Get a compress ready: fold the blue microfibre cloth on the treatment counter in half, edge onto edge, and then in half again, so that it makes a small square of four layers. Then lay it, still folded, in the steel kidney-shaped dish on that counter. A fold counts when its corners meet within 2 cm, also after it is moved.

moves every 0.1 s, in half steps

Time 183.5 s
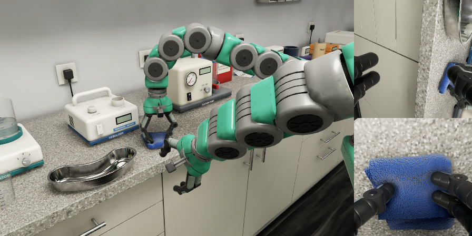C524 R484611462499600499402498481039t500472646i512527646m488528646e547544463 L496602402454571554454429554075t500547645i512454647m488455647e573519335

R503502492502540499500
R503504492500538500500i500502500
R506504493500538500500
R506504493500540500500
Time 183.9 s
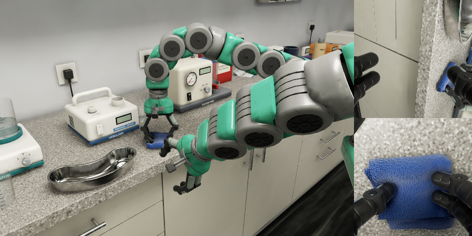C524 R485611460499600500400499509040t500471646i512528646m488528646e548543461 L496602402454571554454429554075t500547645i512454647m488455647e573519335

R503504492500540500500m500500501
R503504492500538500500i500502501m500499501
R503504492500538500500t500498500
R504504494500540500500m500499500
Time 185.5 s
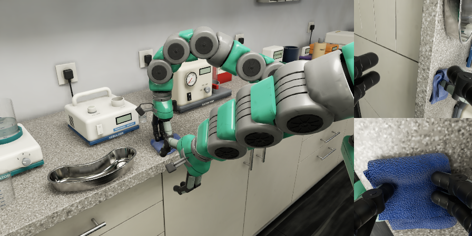C524 R488611456499600501464498593040t500471646i512528647m488528646e550549451 L496602402454571554454429554075t500547645i512454647m488455647e573519335

R505504490500538500500i500502500
R504504494500540500500t500498500
R506504493499540498500m500500501
R506504493499538498500
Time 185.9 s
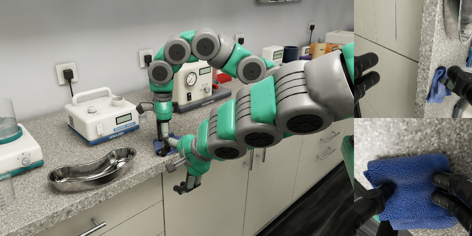C524 R489611454500600501490499600040t500471645i512528646m488528646e551551450 L496602402454571554454429554075t500547645i512454647m488455647e573519335

R505502492500540500500
R505502492500540500500
R504502494500538500500
R503502492500538500500
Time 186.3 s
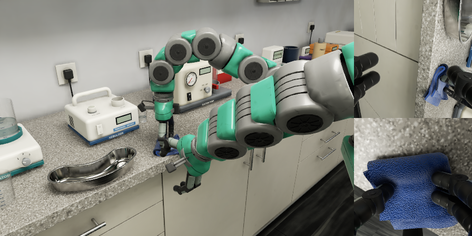C524 R490611453500600502518499598040t500471645i512528646m488528647e551551449 L496602402454571554454429554075t500547645i512454647m488455647e573519335

R505504490500540500500i500502501
R505504492499540498500t500498501
R505504492499540498500
R504504494500538500500
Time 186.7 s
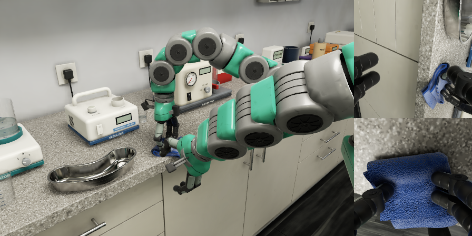C524 R491611452500600501545499589040t500471646i512528647m488528647e552550448 L496602402454571554454429554075t500547645i512454647m488455647e573519335

R505504492500538500500i500503500
R505504492500540500500
R505504492500540500500
R503504492500538500500
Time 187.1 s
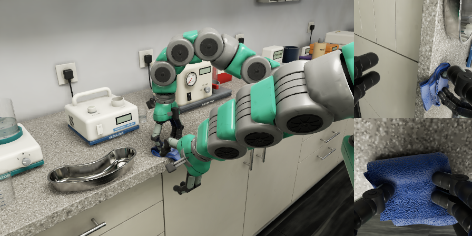C524 R491611451500600501567499574040t500471646i512528646m488528647e553550446 L496602402454571554454429554075t500547645i512454647m488455647e573519335

R504504494499538498500
R504504494499532498500
R503504497500518500500
Ri500502501
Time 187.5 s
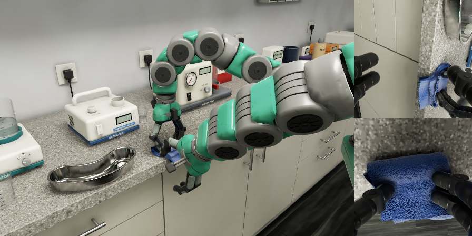C524 R492611450501600501579499561040t500471646i512528646m488528647e553550446 L496602402454571554454429554075t500547645i512454647m488455647e573519335

R500504500500502500500m500501501
hold
Rm500501500
R502496499e503482503
R504478500e507456512
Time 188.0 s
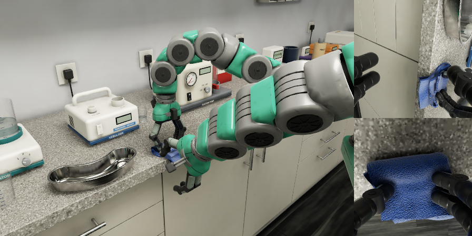C524 R492610450501600501579499561040t500471646i512528647m488528647e553549446 L496602402454571554454429554075t500547645i512454647m488455647e573519335

R508460505t500498500e514440518
R515450511499500503500i500501500
R524454518497500503500t500501500i500499500 L501500502
R531466520495500504500t500502500 L501502508
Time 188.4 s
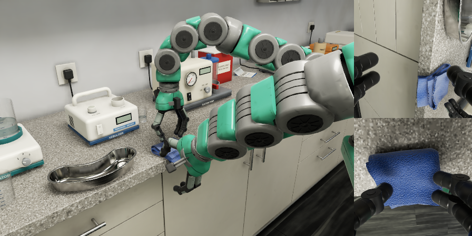C524 R495602452500600500580500561043t500469646i512530647m488528647e558536450 L496602402454571554454429554075t500547645i512454647m488455647e573519335

R537476522494500507500 L502504512501500502500
R537478522494500507500 L503506514
R539478523496500506500 L504506516
R544476530496500506500 L503508520503500501500
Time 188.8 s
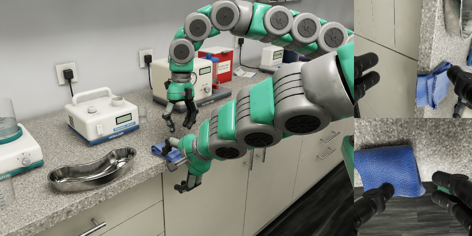C524 R503597457496600496580506560041t500471646i512529647m488528647e568521459 L497604405454570554455429554075t500547645i512454647m488455647e572520337

R546472530494500507500 L505508524
R546472531492500507500 L506508528
R552472536492500507500 L508510531501500502500
R558472538492500507500 L508514538503500503500
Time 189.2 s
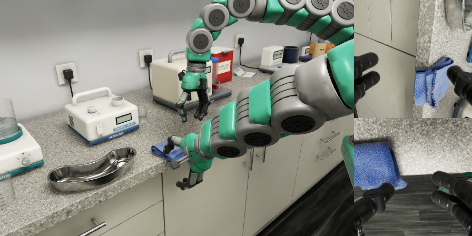C524 R512592463490599492579513560041t500471646i512529647m488528647e581510475 L498606411454569555456428553075t500547645i512454647m488455647e571521340

R565470541492500507500 L510516541
R572470547491500510500 L512518549503500503500
R580472553492500507500 L514520553503500503500
R586476555491500505500 L512520553503500503500
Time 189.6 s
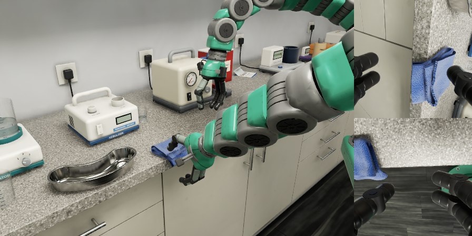C524 R527586472483598487578522559041t500471646i512529647m488528647e599501494 L501609421452567557457425551075t500547645i512454647m488455647e568523345

R587478554491500505500e596488592 L513518551503500503500
R585480553491500505500 L510516543
R575482550493500505500 L510514537503498501500
R558486540495500504500 L508512527
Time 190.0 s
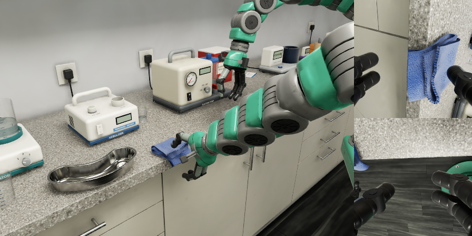C524 R545581483478596482576529558041t500471646i512529647m488528647e620499512 L503612430451565558458424549075t500547645i512454647m488455647e565525352

R539490528 L505508519501500502500
R518496514
hold
hold
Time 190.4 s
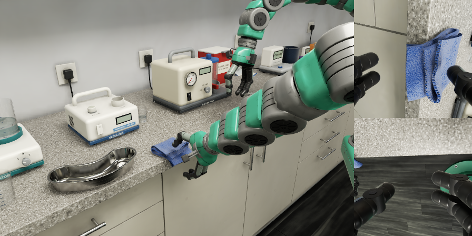C524 R550580487477595481576530558041t500471646i512529647m488528647e626499516 L503613432450564558459423549075t500547645i512454647m488455647e565525354

hold
R496500500507464508500t500496500i500503500m500504500 L500500504t500505500i500495500m500495500
R491500499517428515500t500490500i500509500m500509500e493522516 L499502509
R489500498522410519500t500485500i500514500m500514500e491526514 L500502511
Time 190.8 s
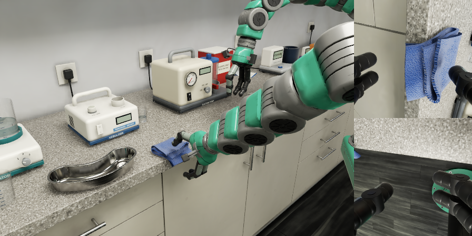C524 R549580487476595480558530576047t500468646i512531647m488531647e625501517 L503613433451564558459423549081t500550646i512451647m488452647e564525355

R489502498522410519500t500483500i500518500m500517500e490520508 L499502509
R489502498522410519500t500482500i500519500m500519500e491506499 L499502509
R487500499522410519500t500481499i500519499m500519499e490504497 L498502511
R485500499521412520500t500483499i500516499m500517499e490500495 L498502511
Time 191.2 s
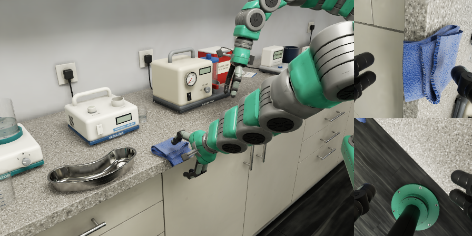C524 R546580486476595480495520598089t500447646i512552647m488552647e623504518 L503614435451564558458424549084t500551646i512450647m488450647e564525357

R485502499521412522500i500511499e490502497 L499502509
R483504500521410522500t500494500m500506500e490502495 L499502509
R484504498521410522500e489506498 L499500509
R482506498521410522500t500499500e488504496 L498500511
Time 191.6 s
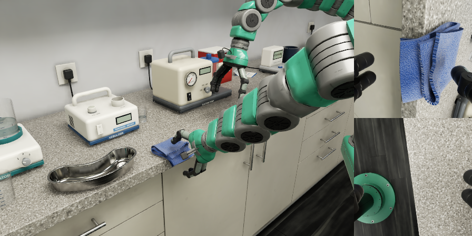C524 R543581486475594478436501577111t500435645i512563647m488563646e620504517 L503614437451564558458424549084t500551646i512450647m488450647e563526359

R482508498522412524500t500501500e489508498 L498500511
R482512498523412526500t500501500e489506498 L497502510
R481514496523410526500e490510502 L497500508
R481516496523412526500e490510502 L497500510
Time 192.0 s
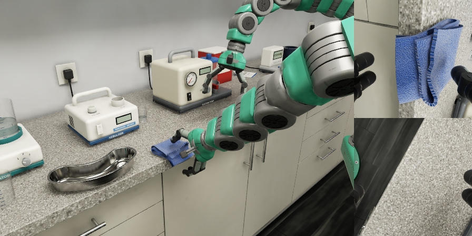C524 R539583485473594477405478521110t500436645i512563647m488563646e618506517 L502615439451564558458424549084t500551646i512450647m488450647e562526361

R480516497522412528500e490510502 L497500510
R480518499522412528500e491512505 L495500510
R483522500524414529500e491512505 L495498508
R484524498524414529500e491516505 L495498508
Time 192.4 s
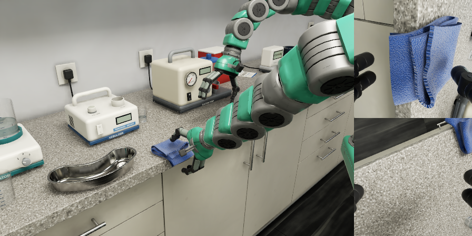C524 R535587485470592474418462458110t500436645i512563647m488563646e616508517 L502615442451564558458424549084t500551646i512450647m488450647e561526363

R482528498525414531500e490516506 L495498508
R483530500525414531500e490516506 L495498508
R485532501527416532500e490518508 L495496508
R484532498526416533500e490518508 L495496508
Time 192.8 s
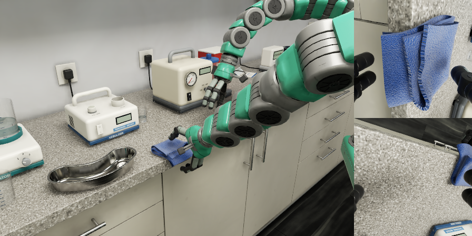C524 R531593485467590472468461414110t500436645i512563647m488563646e613512519 L501614443451564558458424549084t500551646i512450647m488450647e561525365

R486534497527416532500e490520508 L495498508
R489534498528416534500e490520508 L495498508
R489532498529416536500e493518509 L497498508
R490532502531418535500e492516507 L497498508
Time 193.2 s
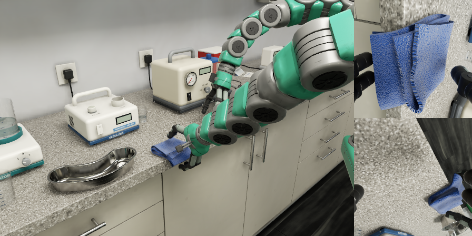C524 R528600484464587468532479407110t500436645i512563647m488563646e611516520 L500614445450564558459423549084t500551646i512450647m488450647e560525367

R492528501529424532500e492516507 L497498508
R494516500519450521500
hold
R500498500503498503500
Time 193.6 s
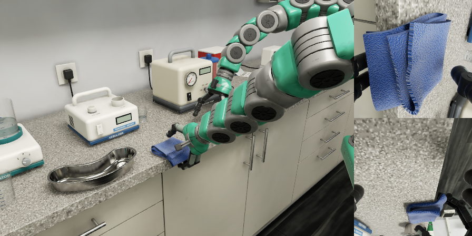C524 R527604484462586466565499424110t500436645i512563647m488563646e610518521 L499613446451564558459423549084t500551646i512450647m488450647e560525368

hold
R500500500500500500500
hold
hold
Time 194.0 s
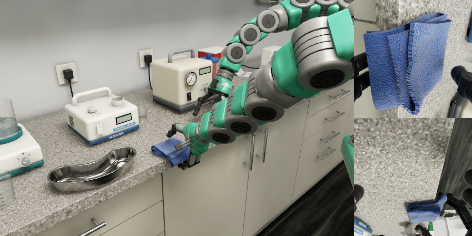C524 R527604484462586467565500424110t500436645i512563647m488563646e610518521 L499613446451564558459423549084t500551646i512450647m488450647e560525368

L500486500
L499472498
L500464500502500499500
L499464503
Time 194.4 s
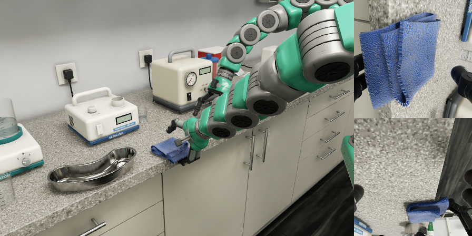C524 R527604484462586467565499424110t500436645i512563647m488563646e610518521 L499609446451564559458423549084t500551646i512450647m488450647e562521367

L495464504
L493464505
L492466507
L493470509
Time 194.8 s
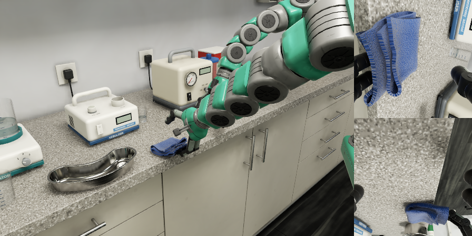C524 R527604484462586467565499424110t500436645i512563647m488563646e610518521 L498601447451564559458423549084t500551646i512450647m488450647e564516369

L494480507
hold
hold
hold
hold
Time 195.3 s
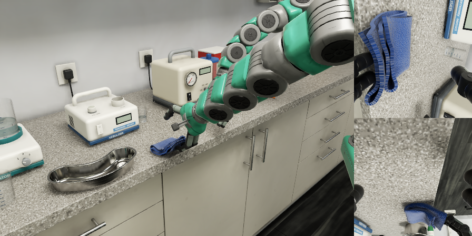C524 R527604484462586467565499424110t500436645i512563647m488563646e610518521 L497599448451564559458423549084t500551646i512450647m488450647e565515370

L503502497501500504500t500492500i500505500m500505500
L504504494502498506500t500486500i500511500m500511500
L504504494504498505500i500512500m500512500
L504504494504500505500i500512500m500512500
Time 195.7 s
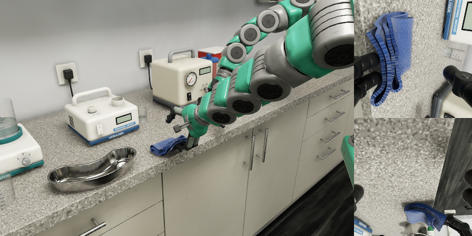C524 R527604484462586467565499424110t500436645i512563647m488563646e610518521 L498599447448562559460421547065t500540646i512458647m488458647e565516368

L504504494506500504500t500495500i500512500m500512500
L505506496506500504500t500492500i500512500m500512500
L505506496t500488500i500512500m500512500
L505506496503502503500t500488500i500505500m500505500
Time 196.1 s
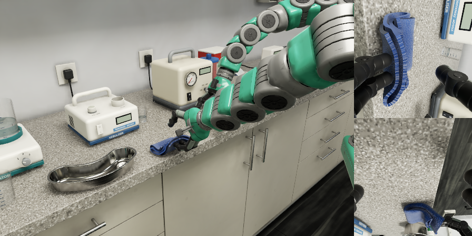C524 R527604484462586467565499424110t500436645i512563647m488563646e610518521 L499600446447558561462419544044t500532646i512471647m488471647e565520363

L505506496506500504500t500495500i500506500m500505500e499518481
L504506494506500504500i500502500m500502500
L502504495506500504500t500496499i500505499m500505499
L502504495506500504500t500498500i500502500m500502500
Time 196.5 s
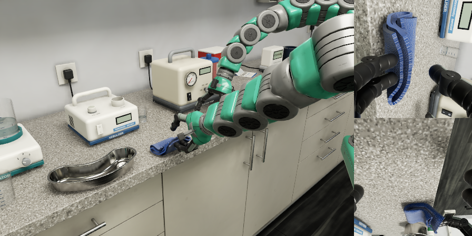C524 R527604484462586467565499424110t500436645i512563647m488563646e610518521 L500601445445554564465416541033t500526646i512476647m488476647e565524359

L505506496506500504500t500496499i500503499m500503499
L505508496504500505500t500500501i500500501m500500501
L505508496504500505500i500499500m500499500
L503506497506500504500t500501500i500499500m500499500
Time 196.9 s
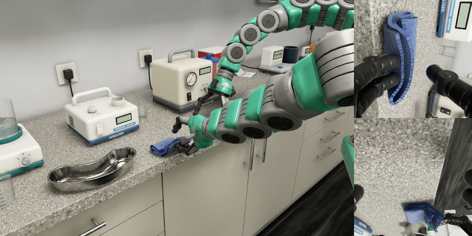C524 R527604484462586467565499424110t500436645i512563647m488563646e610518521 L501602444443550566468413538029t500524646i512477647m488477647e565529355

L503506497
L501506497
L501504497
hold
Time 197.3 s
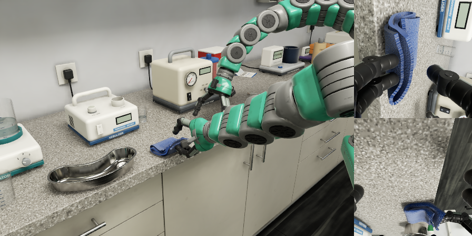C524 R527604484462586467565499424110t500436645i512563647m488563646e610518521 L501603444443548566469412537030t500524645i512477646m488477646e565531353

hold
hold
L501504497494500496500
L502508495491502493500
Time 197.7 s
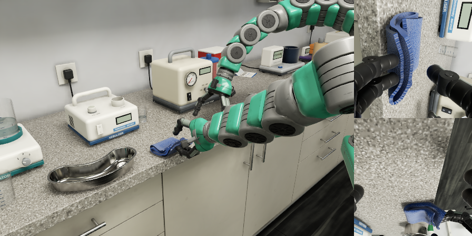C524 R527604484462586467565499424110t500436645i512563647m488563646e610518521 L501604443444551565467414539030t500524645i512477646m488477646e565530354

L504508494487502490500
L504506494490500491500
L506504498493500494500
hold
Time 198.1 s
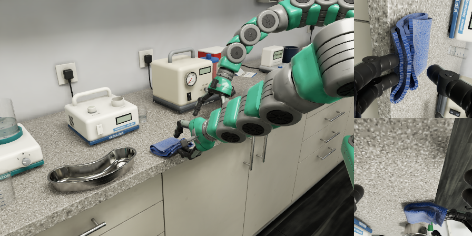C524 R527604484462586467565499424110t500436645i512563647m488563646e610518521 L502605442447557563463418544030t500524645i512477646m488477646e565525358

hold
hold
L500502500t500506500i500494500m500494500
L502506499503500501500t500512500i500488500m500488500
L505512496t500512500
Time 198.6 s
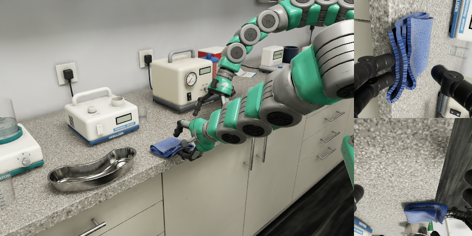C524 R527604484462586467565499424110t500436645i512563647m488563646e610518521 L502606442447556563464417543044t500531645i512470647m488470647e565525358

L506518493503500503500m500492500
L506522493
L504522494503500503500
L500522496
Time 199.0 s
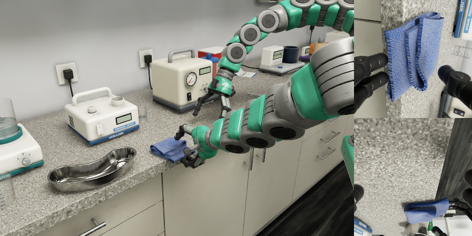C524 R527604484462586467565499424110t500436645i512563647m488563646e610518521 L503610441446554564465416541055t500537645i512465646m488465646e564531354

L501522497503500501500
L500520500
L498518501
L497516503
